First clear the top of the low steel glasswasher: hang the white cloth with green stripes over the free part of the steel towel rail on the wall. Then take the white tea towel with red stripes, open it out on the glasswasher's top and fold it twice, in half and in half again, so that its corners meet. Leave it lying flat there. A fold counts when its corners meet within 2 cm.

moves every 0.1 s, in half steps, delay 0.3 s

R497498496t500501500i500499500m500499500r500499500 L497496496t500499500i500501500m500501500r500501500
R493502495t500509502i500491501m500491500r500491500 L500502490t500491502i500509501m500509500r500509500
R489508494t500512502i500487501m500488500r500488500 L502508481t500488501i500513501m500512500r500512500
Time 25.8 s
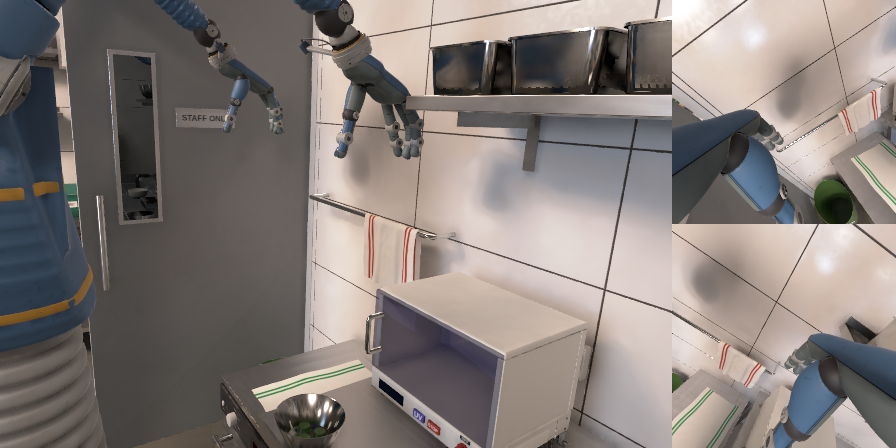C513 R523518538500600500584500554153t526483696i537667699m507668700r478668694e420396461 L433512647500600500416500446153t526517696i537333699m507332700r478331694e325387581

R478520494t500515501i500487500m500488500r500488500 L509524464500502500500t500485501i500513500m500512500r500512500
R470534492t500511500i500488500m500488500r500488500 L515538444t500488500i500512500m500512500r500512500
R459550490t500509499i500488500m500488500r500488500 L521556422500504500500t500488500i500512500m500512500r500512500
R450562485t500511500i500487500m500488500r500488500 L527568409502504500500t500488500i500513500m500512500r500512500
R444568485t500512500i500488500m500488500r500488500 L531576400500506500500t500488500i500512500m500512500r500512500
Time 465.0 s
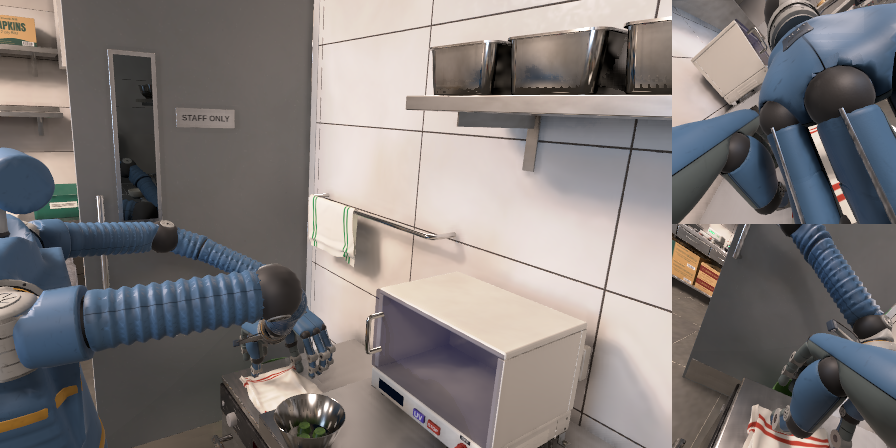C513 R440699598490597524462474589050t526536698i537613700m507613699r478614694e471583464 L485703598518597481435526571050t526463698i537387700m507387700r478387694e356605635

hold
R499496496
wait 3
L497496496
R499498496 L497494496
R499500496 L495492497
R497502495 L493488495
R497502496 L491488494
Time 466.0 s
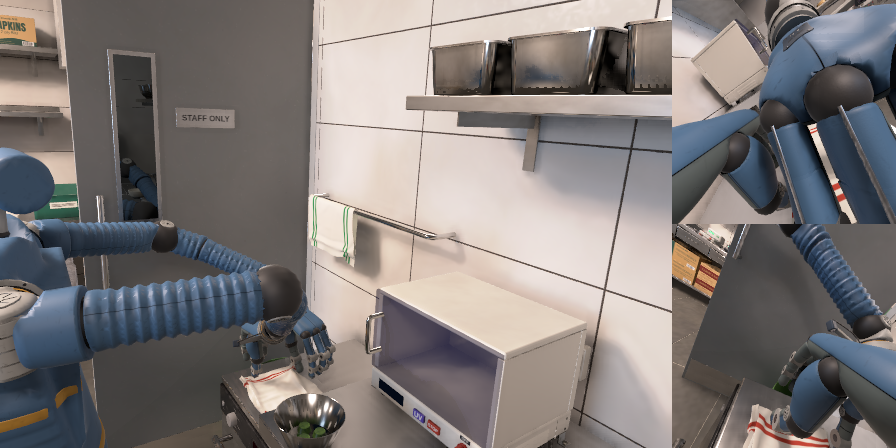C513 R441699598490597524463474589050t526536698i537613700m507613699r478614694e471584464 L485703598518597481435526571050t526463698i537387700m507387700r478387694e356605635

R497502496 L488490492
L486494491
R497502496 L485496489
L486496491
L488496492
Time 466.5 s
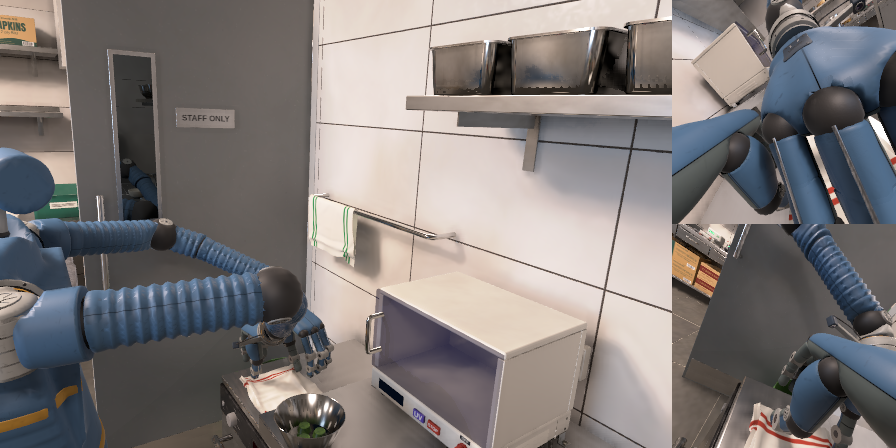C513 R440700597490597524463474589050t526536698i537613700m507613699r478614694e471584464 L483702597518597481434526571050t526463698i537387700m507387700r478387694e354604637

hold
hold
hold
hold
hold
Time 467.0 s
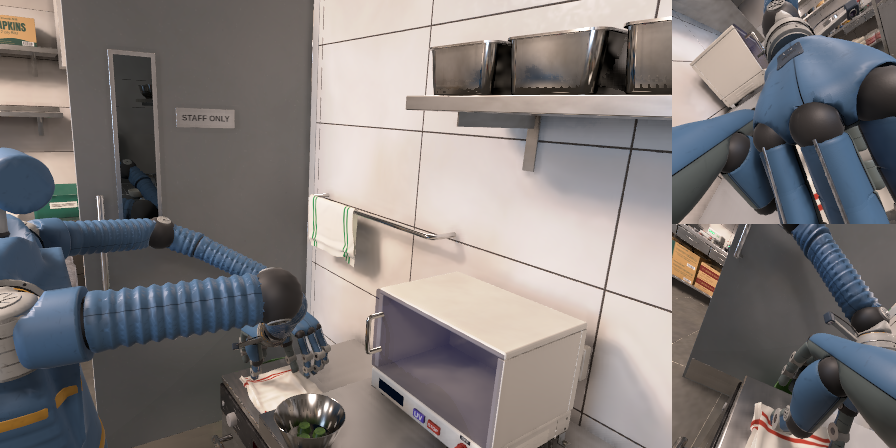C513 R440701597490597524463474589050t526536698i537613700m507613699r478614694e471585464 L481702596518597481435526571050t526463698i537387700m507387700r478387694e352603638

L499494496
hold
hold
L497496496
hold
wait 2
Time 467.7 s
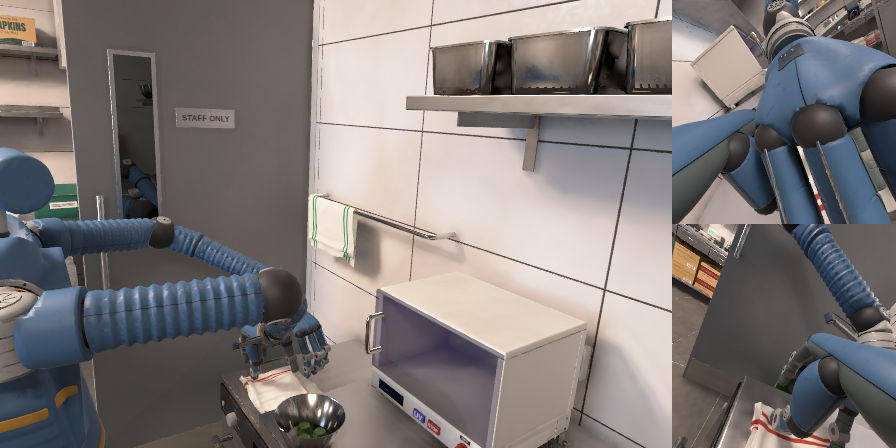C513 R440701597490597524463474589050t526536698i537613700m507613699r478614694e471585464 L481701596518597481435526571050t526463698i537387700m507387700r478387694e352603638

hold
R500500498 L500498498
R500504498 L500502498
R499508496 L500506498
R497510496500500502500 L500508498
R497508496 L500506500500500502500
R500504498 L498504498
L498502498
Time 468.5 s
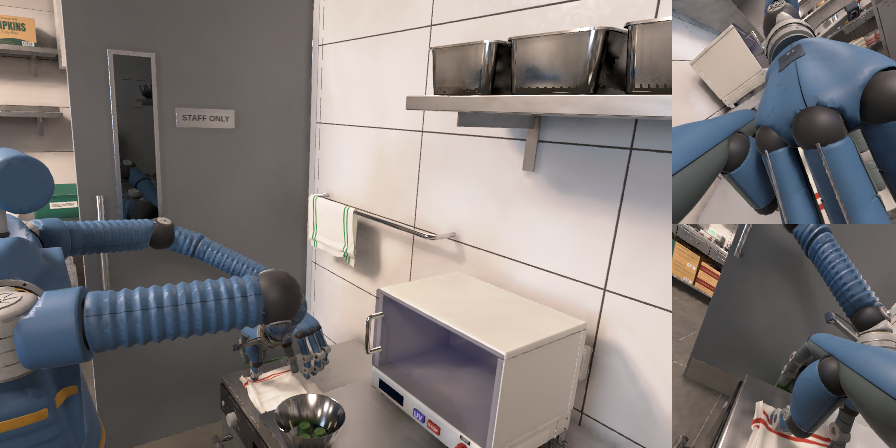C513 R440703597490597524463474589050t526536698i537613700m507613699r478614694e471586464 L481703596518597481435526571050t526463698i537387700m507387700r478387694e353604637

L497500496
R498500498
R498498498
hold
hold
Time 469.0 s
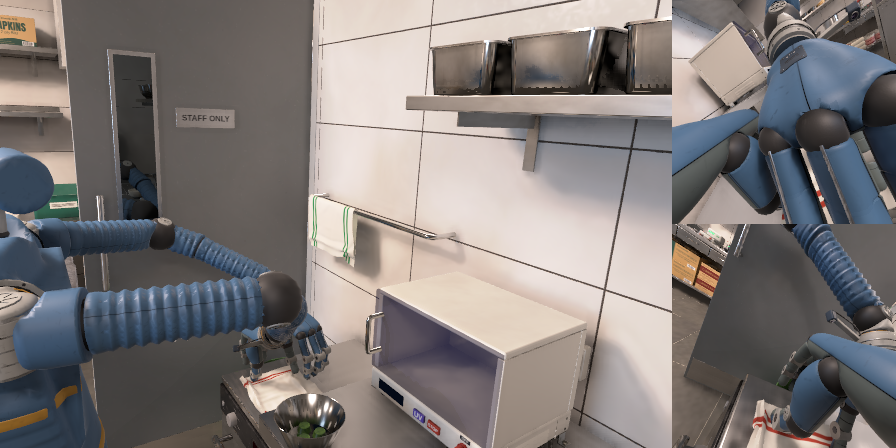C513 R440703597490597523463474589049t527538698i537613700m507613699r478614694e471587464 L481703596517597481434525571049t526462698i537387700m507387700r478387694e353603637

Rt500498500 L498494498t500493501i500509500m500509500r500510500
L498492500t500489501i500513500m500513500r500513500
L497488505t500488500i500513500m500513500r500513499
L495482507500502502500t500487499i500512499m500512499
L493480514503504505500t500495499i500506499m500506499r500506500
L490484520506508511500t500496500i500505500m500504500r500505500
L485490525510510518500t500497500
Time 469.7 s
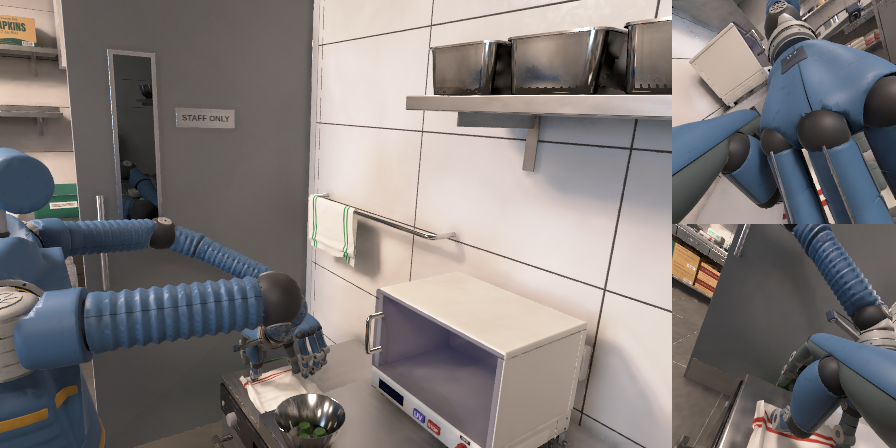C513 R440703597489597524463474589050t526537698i537613700m507613699r478614694e471587464 L481702597517597481434525571024t526451698i537401700m507401700r478401694e353603637

L483494528513512522500t500500501i500499500m501500500
L481496528515512524500t500495499i500503499m501502499
L479496529515512524500t500498500i500501500m500501500
L480498531515512526500i500501500
L479498529515514526500
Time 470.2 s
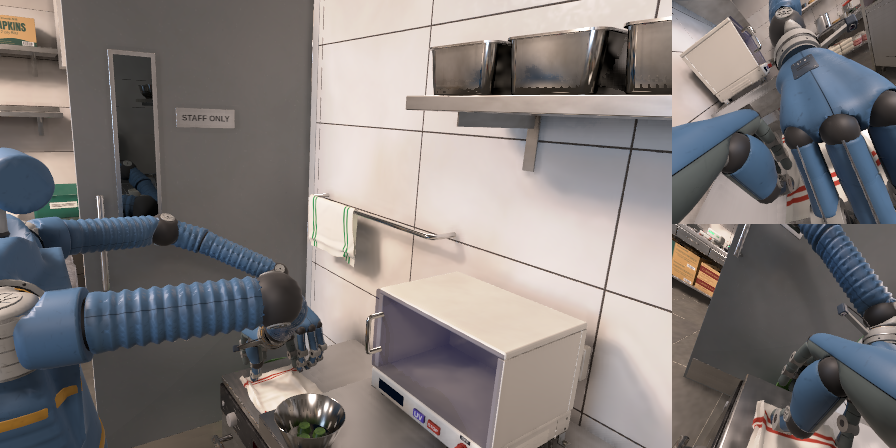C513 R440703597490597524463474589050t526537698i537613700m507613699r478614694e471587464 L477700603505599486438514577013t527445698i537407699m507407700r478406694e360598633

L479498527515514526500i500499500
L480496524515512524500
L482496520514508518500
Rt500498501 L486496511511506512500
L489496504
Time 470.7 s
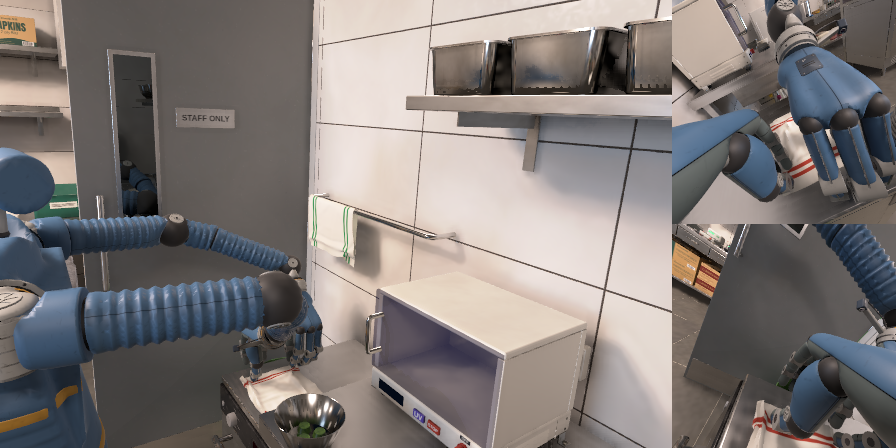C513 R440703597489597524463474589050t526537698i537613700m507613699r478614694e471587464 L472701611486599496445496583009t527443698i537408699m507408700r478406693e371597622

hold
hold
L495496495502500502500
hold
Rt500497500
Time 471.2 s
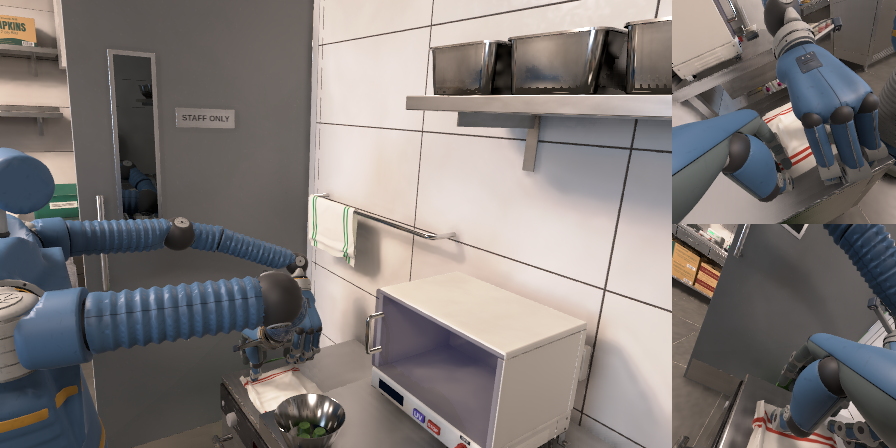C513 R440703597490597524463474589049t526537698i537613700m507613699r478614694e471587464 L470701614479598501449488585009t527443698i537407699m507408700r478406693e375598618

L495498497
L496504499500500502500
L496512499498500502500
L494516499499500504500
L491516498499500504500
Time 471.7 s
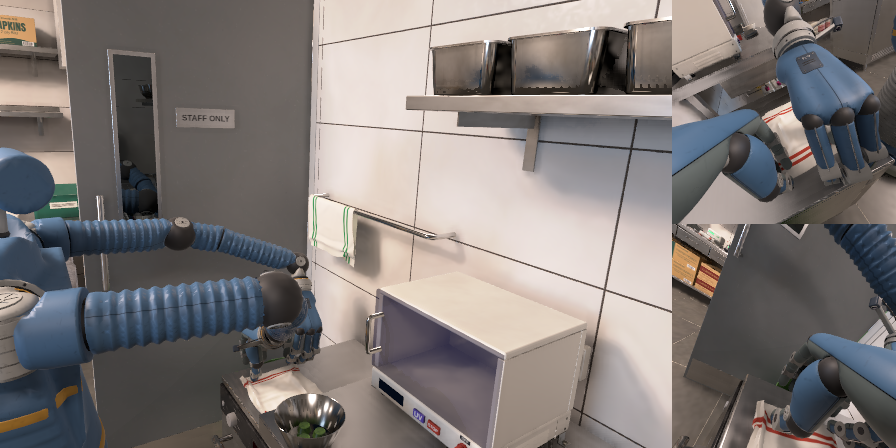C513 R440703597489597524463474589050t526537698i537613700m507613699r478614694e471587464 L470701614478598502449487585009t527443698i537407699m507408700r478406693e375598617

L493510495501500504500
hold
L491500494m500499500
Rt500498500 L489500494
Lm500498500
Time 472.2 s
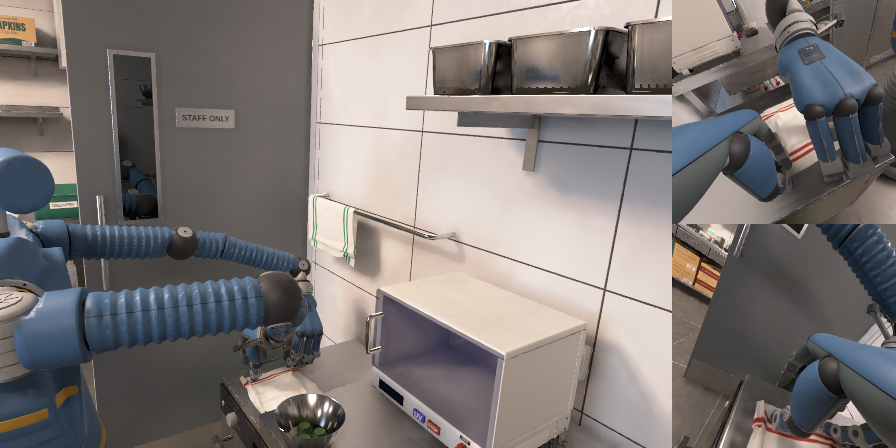C513 R440703597490597524463474589050t526537698i537613700m507613699r478614694e471587464 L470704615475597500449487585009t527443698i537407699m507408699r478407693e380605610

L489498494m500498501
Lm500498501r500498501
Lm500498501
hold
Lr500498502
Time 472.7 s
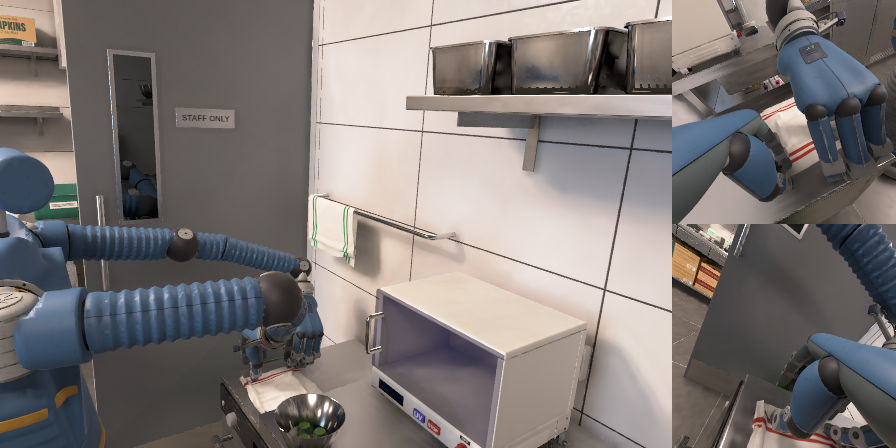C513 R440703597489597524463474589050t526537698i537613700m507613699r478614694e471587464 L470704614475597501449486585009t527443698i537407699m507408699r478407693e380604610

Lm500498501r500497502
Lm500498501
L490498492m500498501
L491498487
L494498481r500496501
L495498476
Rt500499501 L497498474
L499498474
L497498476m500499501r499497501
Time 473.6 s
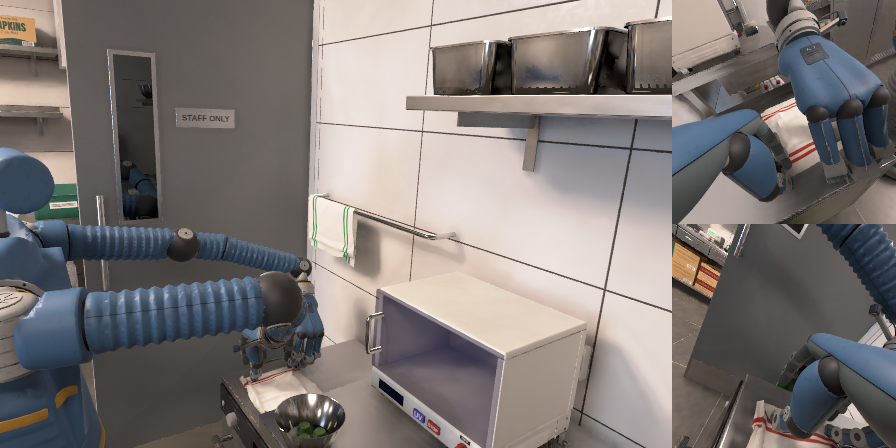C513 R440703597489597524463474589050t526537698i537613700m507613699r478614694e471587464 L471704613475597501449486585010t527443698i537407699m507407700r478407694e380604610

L496498478
Rt500498500
hold
hold
hold
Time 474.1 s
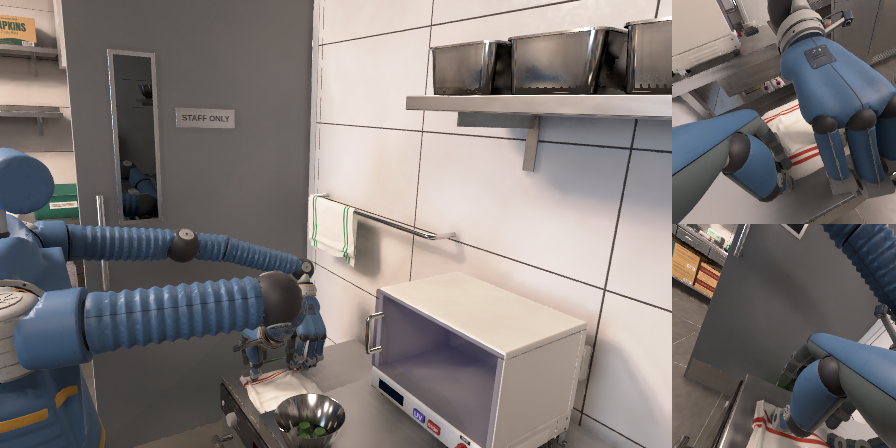C513 R440703597489597524463474589049t526537698i537613700m507613699r478614694e471587464 L473704610475597501449486585010t527443698i537407699m507407700r478406694e381604608

L488498492
L490498490
L491496487
Rt500498500 L493498485r500498501
L495498485498500502500
L493498485
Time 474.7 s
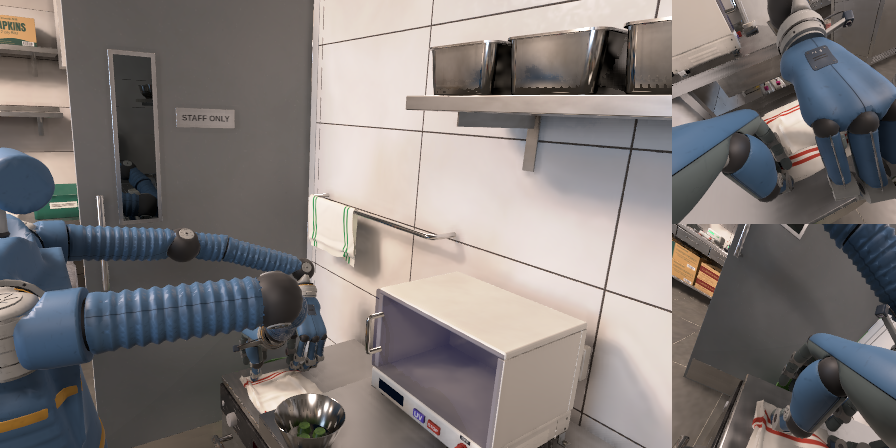C513 R440703597489597524463474589050t526537698i537613700m507613699r478614694e471587464 L473704609475597501449486585010t527443698i537407699m507407700r478406694e381604608

L491498485
Lm499500500r500498500
hold
hold
Lm500499500
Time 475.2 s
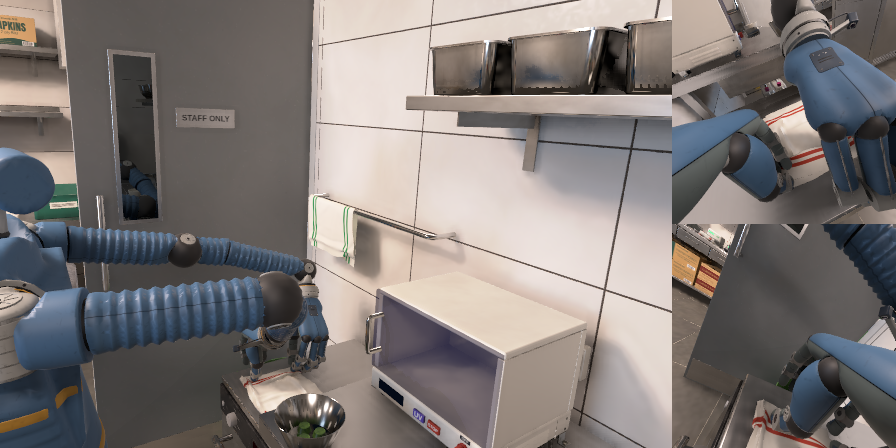C513 R440703597489597524463474589050t526537698i537613700m507613699r478614694e471587464 L474704607475597500449487585010t527443698i537407699m507407700r478406694e384607603

Lr500499501
L486498493499498496500m501499500
L485500495494496491500
L482500500489490486500
L482500502482484479500r499498501
L482500504479484478500
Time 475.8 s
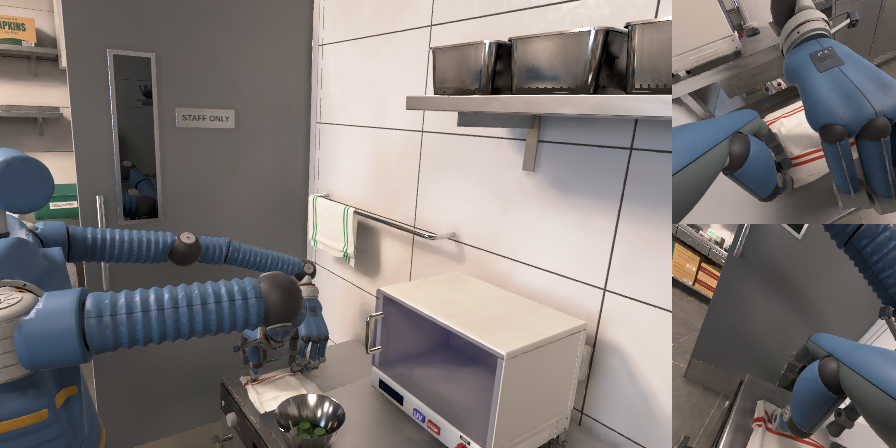C513 R440703597489597524463474589050t526537698i537613700m507613699r478614694e471587464 L474704607476597499448488585010t527443698i537407699m507407699r478406693e381604609

L486498503480488482500
L489496504480492482500
L487496507478492480500r500501500
L486498511477494478500r501502499
L486500511478496480500
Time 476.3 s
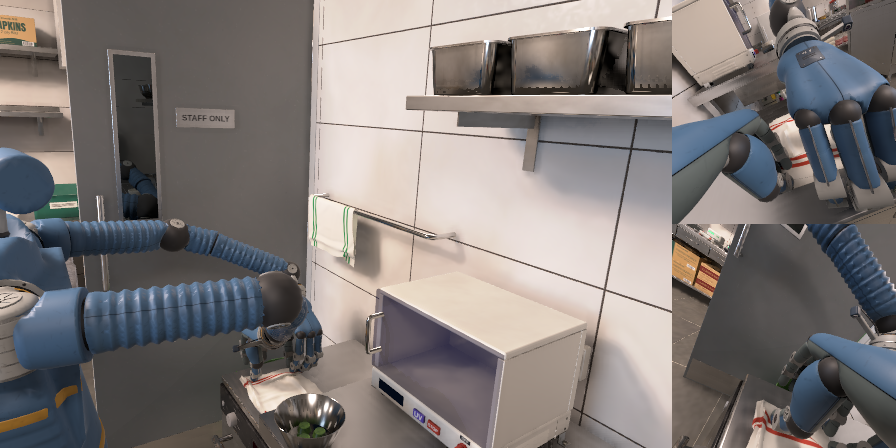C513 R440703597490597524463474589050t526537698i537613700m507613699r478614694e471587464 L473705607491599485440507580010t527443698i537407699m507407699r477405694e366602626

L491502506485496485500t500501500
Rt500499500 L494502501
Lt499502500
L497502496498500500500
Lt499504501
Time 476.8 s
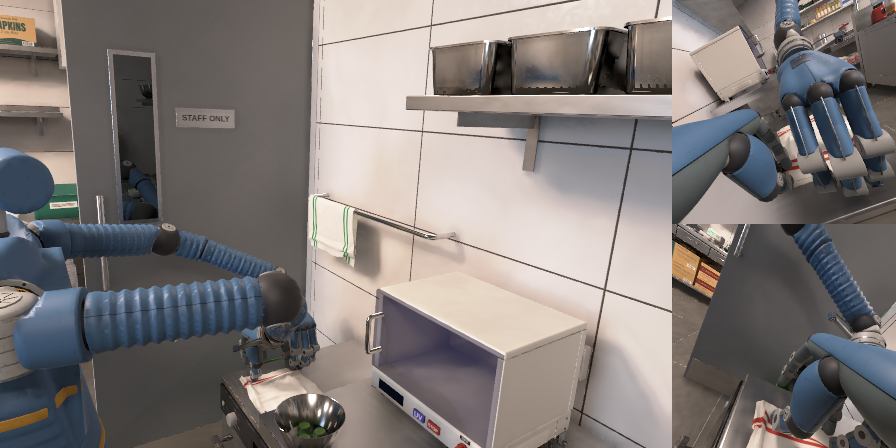C513 R440703597490597524463474589050t526536698i537613700m507613699r478614694e471587464 L472705609506596472439526575008t527441698i537407699m507407699r478406693e356608634

Rt500499501
hold
Lt498504501
Lt498505501
Rt500499500
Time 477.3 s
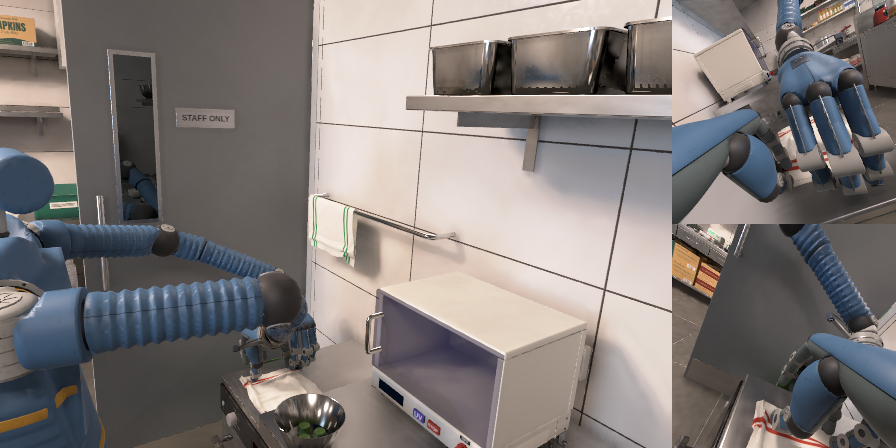C513 R440703597490597524463474589050t526537698i537613700m507613699r478614694e471587464 L472705609506596471439526575008t527441697i537407699m507407699r478406693e357608634

R497500496
R495500495 Lt498505501
R491498494
R486498491 Lt498506502
R482498489t501499500
R481498487
R482500489
R486500493 Lt498506501
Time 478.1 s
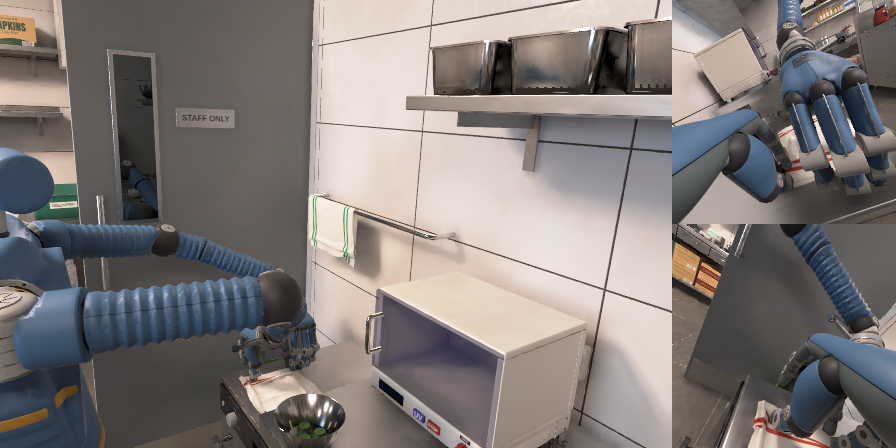C513 R438703596490597524463474589050t526537698i537613700m507613699r478614694e472586463 L472704609506596471439526575009t527442698i537407699m507407699r478406693e357608634

R491498494500500500500
R493498495t502499500 Lt498507501
hold
hold
hold
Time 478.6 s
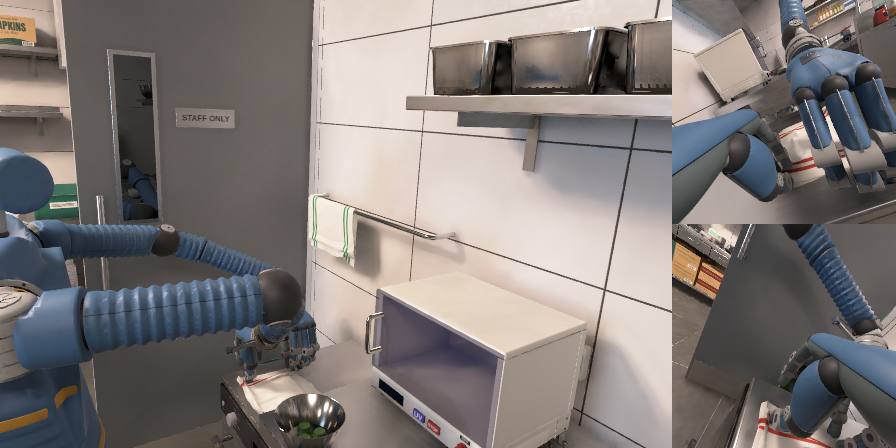C513 R436703595490597524463474589049t526537698i537613700m507613699r478614694e472585463 L472704609506596471439526575009t527442698i537407699m507407699r478406693e357608634

R500492498 L495500497t498517501i500491500m500491500r500491500
R502486498 L495494497t498526501i500484500m500484500r500488500
R504474497 L497486496t499528500r500487500
R507466495 L497482495502502500500t499522500r500492500
R512462487502502500500t499500500 L498480492504502499500t500513500
R518466476 L498478488506502501500t500504500r500498500
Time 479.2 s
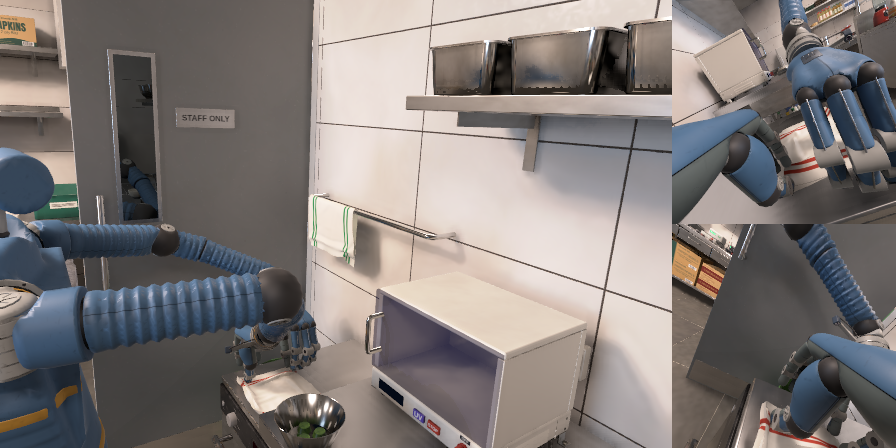C513 R436702595490597524463474589050t527537698i537613700m507613699r478614694e472584463 L472703608506596471439526575036t526457698i537395699m507395699r478397693e356607634

R526474458500506500500 L498480482511502502500t501491500
R536480444500508500500 L500486478513504504500t501487500
R540488433498508500500 L501494475517506503500t501488500
R543492430500508500500 L501498475517506503500
R545492430498508502500 L499498476519506502500
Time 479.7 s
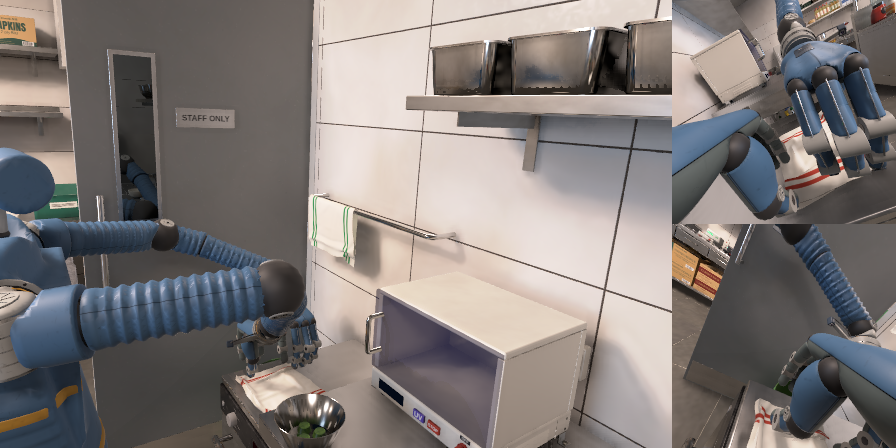C513 R440695590491596525465474590050t527537698i537613700m507613699r478614694e473577455 L472700607505597476440522577051t526468698i537391699m507391699r478390693e356601635

R545492430498510502500 L499498476519506502500
R543490430498508500500 L499496476519506502500
R543492430498508500500 L499496476517506503500
R542492433498508500500 L497498476517506503500
R540494437498508500500 L498498478517506503500
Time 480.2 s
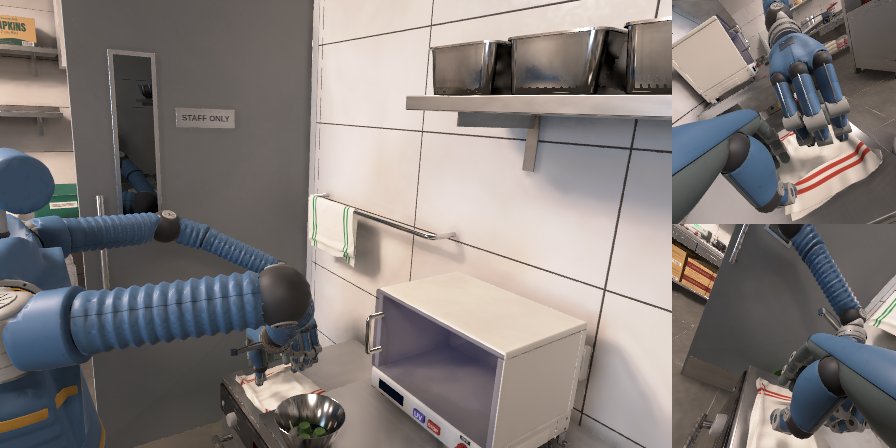C513 R450693575492596526473473592050t527537698i537613700m507613699r478614694e477575438 L472701603501599489443509582042t527460698i537391699m507391699r478390693e360593633

R531494451498506500500 L498498482513504502500
R522496465498504500500 L500496488508502500500
R509496482
L496496501502502500500
hold
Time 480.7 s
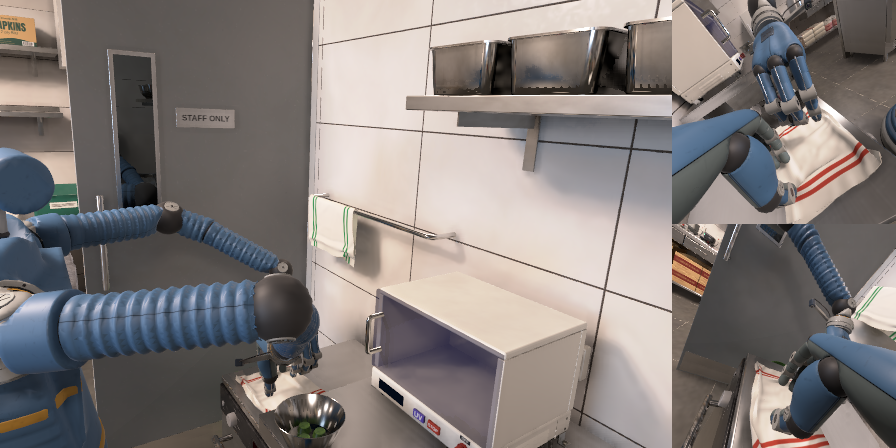C513 R459692561494596527478472594050t527537698i537613700m507613699r478614694e477575424 L472701598498600502446498584042t527459698i537391699m507391699r478390693e363587630

hold
L498496498
hold
hold
hold
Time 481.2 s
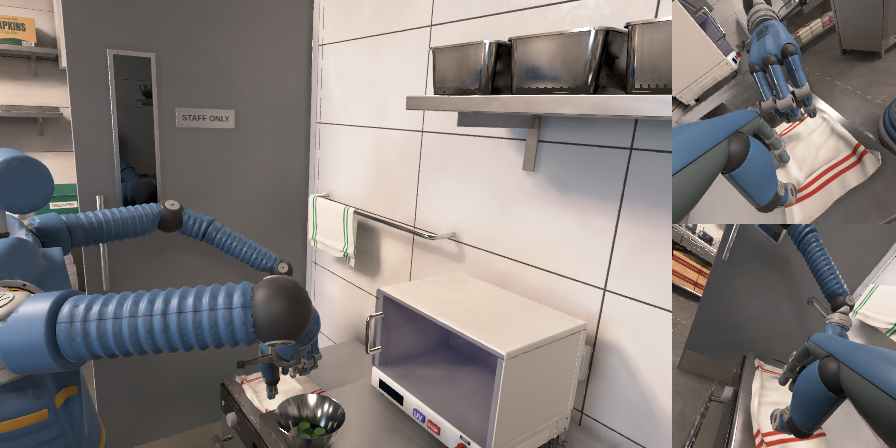C513 R460692559494596526479473594050t527537698i537613700m507613699r478614694e477574423 L472701598499600503447497585042t527459698i537391699m507391699r478390693e364586629

R496498501
hold
hold
R498496500
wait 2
R500498500 L506494489501498504500
R506500501 L519488474504496507500
R515504501498498498500 L538480447507494513500
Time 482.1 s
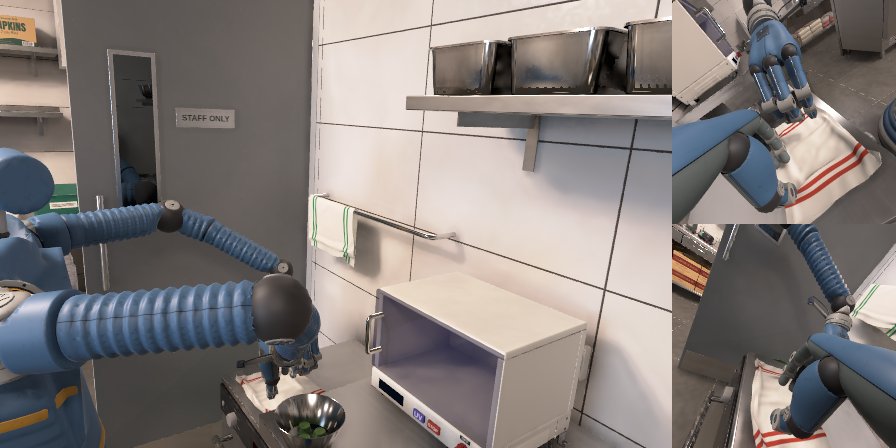C513 R460692559494596526479473594050t527537698i537613700m507613699r478614694e477574424 L472701598499600503447497585042t527459698i537391699m507391699r478390693e364586629

R520506500498496498500 L553474430509492516500
R520508500 L561476416510492518500
R520512500500496500500 L559482419509492516500
R515514503 L550492423506494511500
R511518504 L542504433
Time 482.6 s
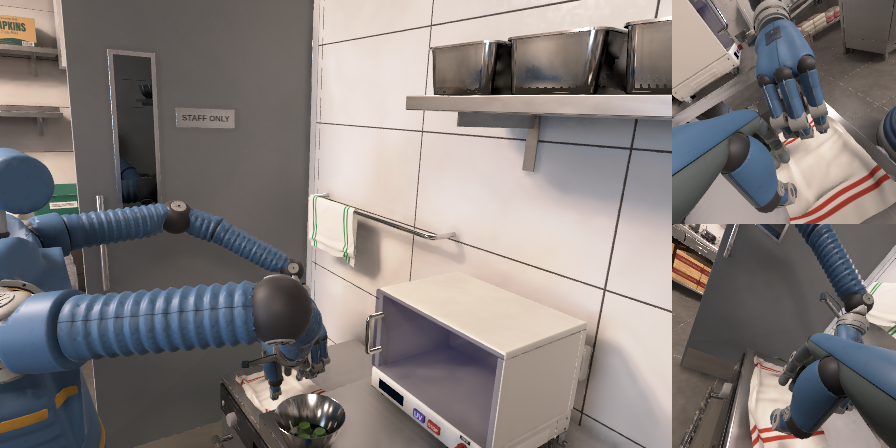C513 R463694560494597525477475594050t527537698i537613700m507613699r478614694e477575425 L481698588488599506444488582042t527459698i537391699m507391699r478390693e377584615

R504516507 L533514442504498499500
R503516505 L529514449
R501512504 L520510459
R502506502 L512508469
L505502485
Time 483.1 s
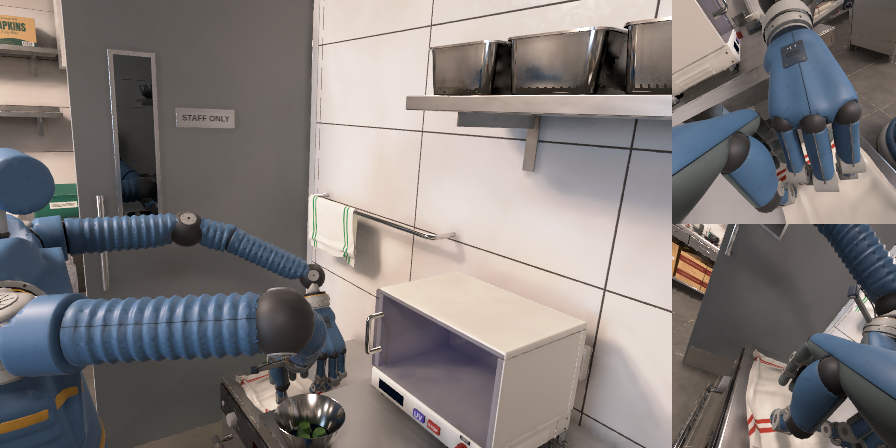C513 R466698561493597524475475594050t527537698i537613700m507613699r478614694e478580426 L491699573481598509442481580042t527459698i537391699m507391699r478390693e388589597

hold
R498498500
hold
hold
L496498499
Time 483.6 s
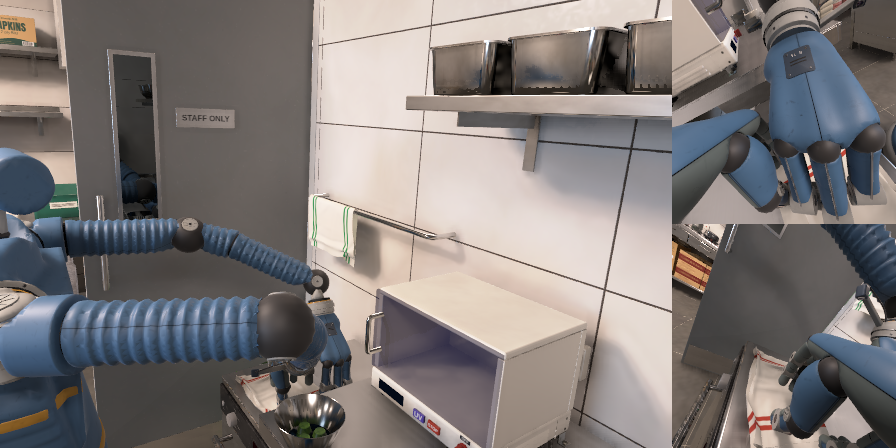C513 R467699561493597525476474594050t527537698i537613700m507613699r478614694e478582426 L493701569482598510442482580042t527459698i537391699m507391699r478390693e390591594

R496502501 L494504501
R496510501 L494512501
R496516501 L493518504498502500500
R498514500 L494518501
L494512501
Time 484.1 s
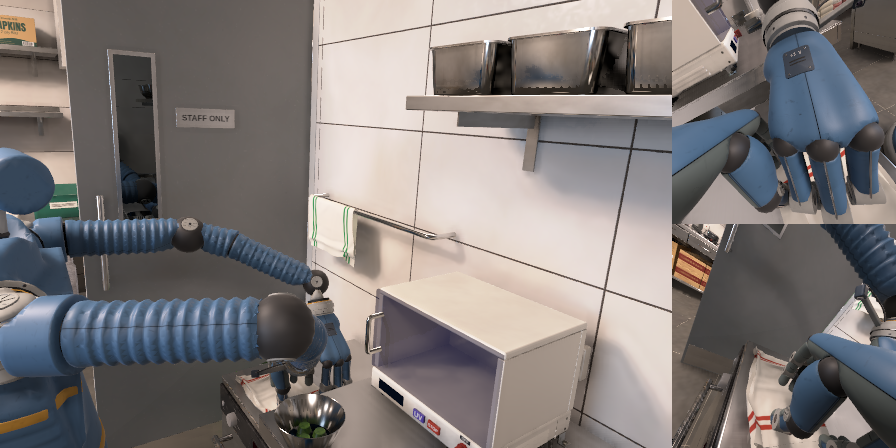C513 R467701561493597525476474594050t527537698i537613700m507613699r478614694e478583426 L493702569482598509442482580042t527459698i537391699m507391699r478390693e390592594

L494506499
L492502500
R496500501
L492500502502500500500m499498502
R498502500
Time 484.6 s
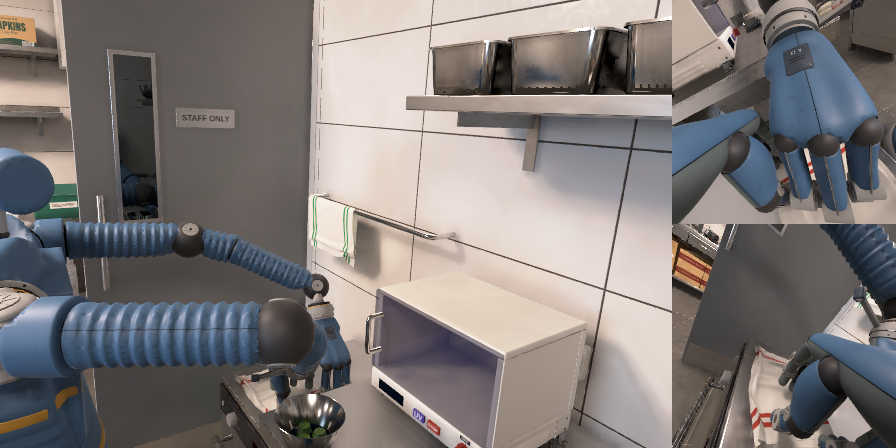C513 R467703561494597525476474594050t527537698i537613700m507613699r478614694e478585426 L493704569483598508443483580041t527459698i537392699m507393698r478390693e390595593

Lm499497502
R498502500502500500500
Lm500496502
hold
hold
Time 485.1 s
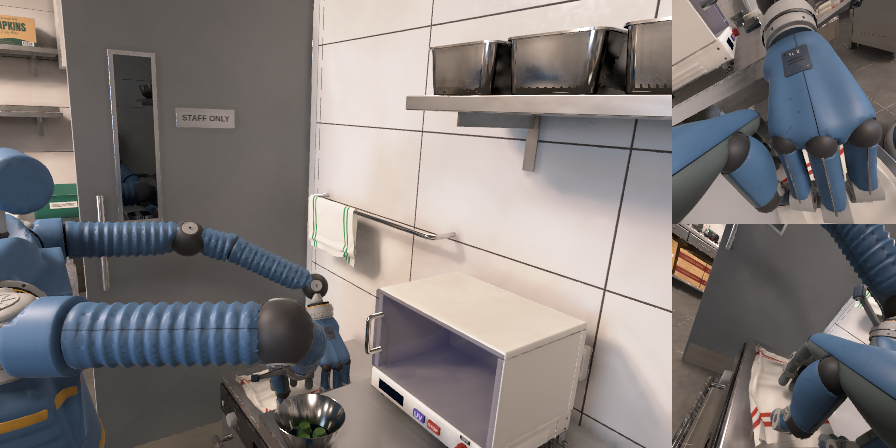C513 R467703561494597525476474594049t526538698i537613700m507613699r478614694e478585426 L493704569483598509443483580041t527459698i537391699m507393699r478390693e390594594

Lm500495502
R494500499t500498501
R491500496
R486498493 Lm500495502
R484500489
R484500491 Lm500494502
R488500492t501497500
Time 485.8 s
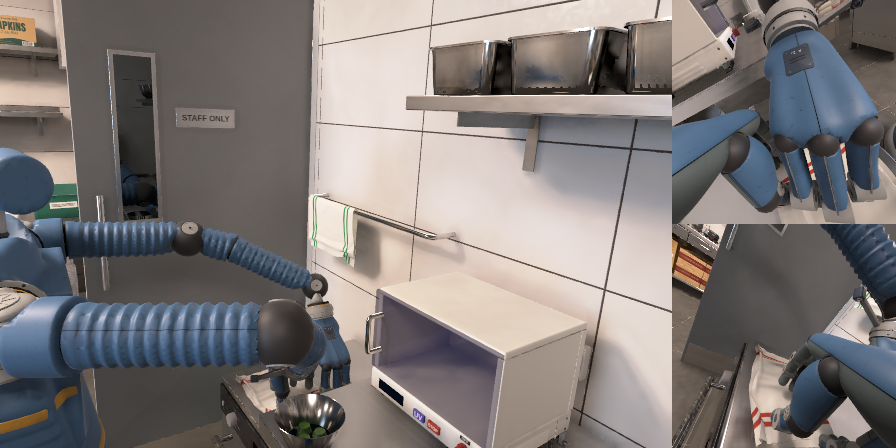C513 R466703560494597525476474593049t526538698i537613700m507613699r478614694e478585425 L493704569483598509443483580042t527459698i537391699m507392699r478390693e390594594

hold
hold
hold
hold
L494496499
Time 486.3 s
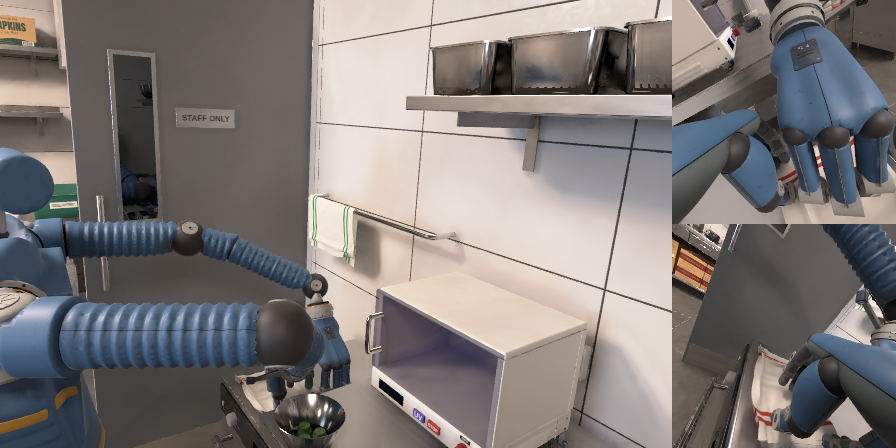C513 R464703559494597525476474593050t526537698i537613700m507613699r478614694e478584424 L493704569483598509443483580042t527459698i537391699m507392699r478390693e390594594

L494488499m499494502
R496496501 L494476499
R494492499t502497501 L496466503m499496502
R496484499 L496456509m500502500
R498474498500502500500 L496454519m501504498
R507464493500508500500t500501500 L494458534498496498500m501505498
R513462485498516500500t499502499 L494466550497494495500
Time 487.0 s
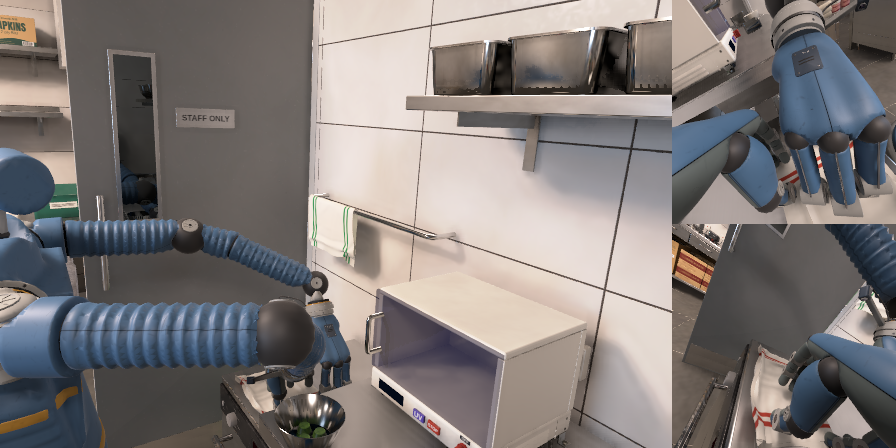C513 R464702559494597525476474593051t527535698i537613700m507613699r478614694e478584424 L493701570483598509443483580045t527459698i537391699m506386702r478390693e390590594

R523466473496526501500 L493480567496490493500
R532470467496534499500 L493486579496488491500
R537472462496540499500 L494492585496488489500
R539474460494542501500 L495494587494488489500
R539474460494540501500 L495494587495486487500
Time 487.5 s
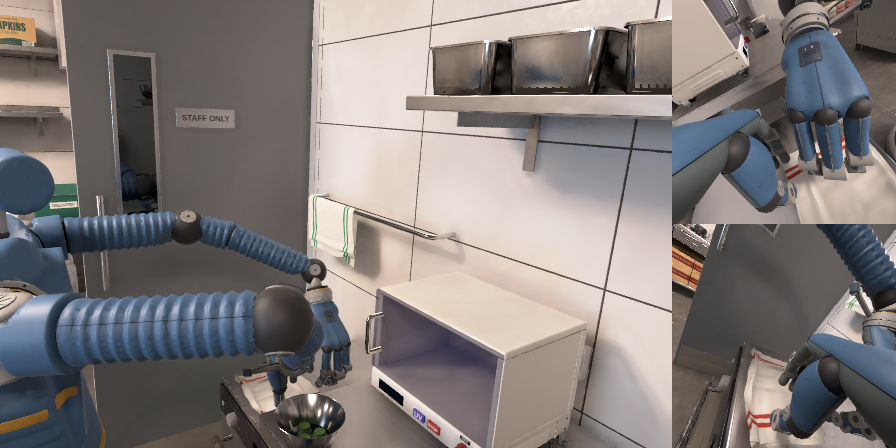C513 R468696556496597525487474596050t527536698i537613700m507613699r478614694e477573421 L493694580486599507439485578042t527459698i537391699m507391700r478390693e385586603

R539474460492540502500 L495496587496486489500
R539476462492538500500 L492496583496486489500
R536476464492536500500 L493494577496488489500
R529482472494528499500 L494494562498490490500
R518486480494520499500 L496494544499494494500
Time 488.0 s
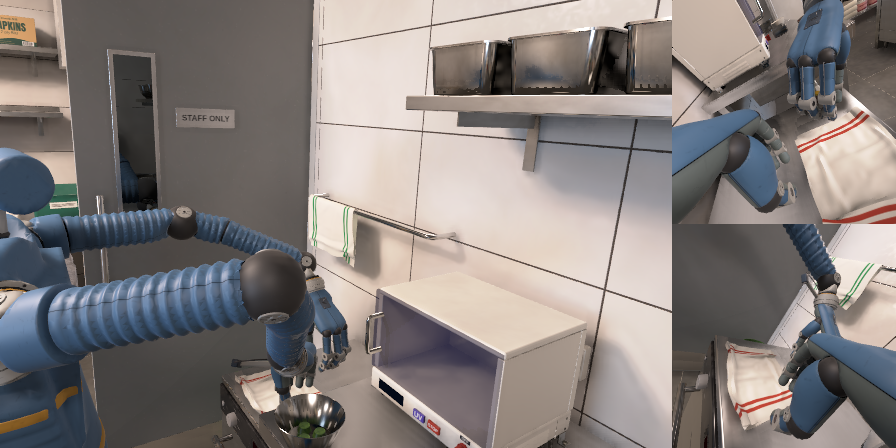C513 R478690545504597523523477594050t527536698i537613700m507613699r478614694e473557419 L494693601495600502430495571042t527459698i537391699m507391700r478390693e377587614

R510492488 L496498521
R503494495496504499500
hold
R496498501
hold
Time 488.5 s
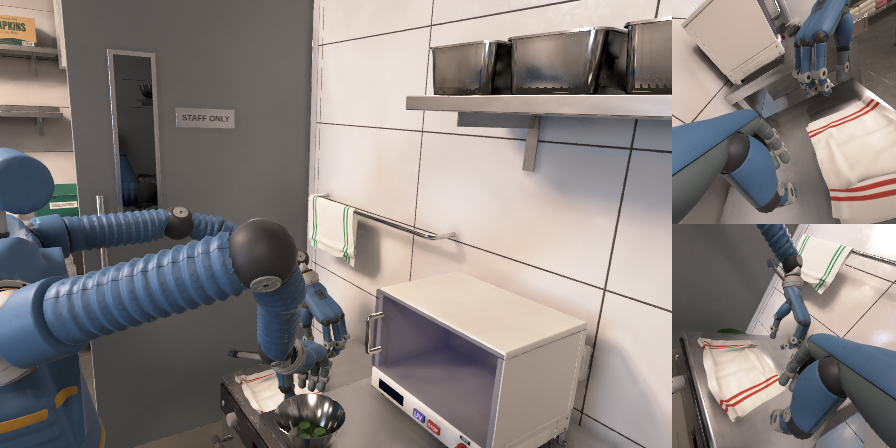C513 R483687541507598520537479590050t527536698i537613700m507613699r478614694e470549421 L494693610499600499426500568042t527459698i537391699m507391700r478390693e374589619

hold
hold
L494496499
hold
hold
